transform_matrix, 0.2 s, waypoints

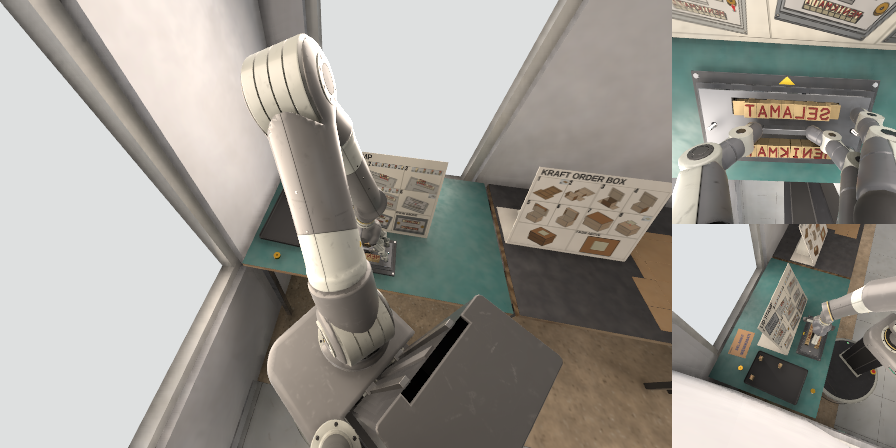R 273 -273 48, 4 -5 -100, -81 -59 0, 58, tips 0 -41 176, 30 95 176, 0 40 178, -30 95 177. Base. Head -42 54. Camera -6 107 828, 43 -40 -81, -68 -74 0
matrix: 0.590 -0.807 0.038 0.273 -0.805 -0.591 -0.054 -0.273 0.066 0.002 -0.998 0.048; gripper: 0.058; thumb: 0.000 -0.041 0.176; index: 0.030 0.095 0.176; middle: 0.000 0.040 0.178; ring: -0.030 0.095 0.177
base: 0.000 0.000 0.000
head: -0.741 0.944

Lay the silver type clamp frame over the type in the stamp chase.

matrix: 0.590 -0.807 0.037 0.273 -0.805 -0.591 -0.054 -0.273 0.066 0.002 -0.998 0.050; gripper: 0.068; thumb: 0.000 -0.048 0.176; index: 0.030 0.103 0.172; middle: 0.000 0.046 0.178; ring: -0.030 0.104 0.173
